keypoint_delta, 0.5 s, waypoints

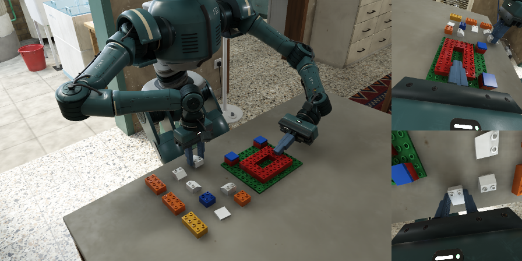R -27 601 738, 1 100 -1, -79 0 -62, 30. L 225 586 745, -71 41 -57, -62 1 78, 0. Base. Camera 626, -2 56 83, 100 4 0

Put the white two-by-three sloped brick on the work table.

R501509501510500508488500490 L500507501501504500501504500
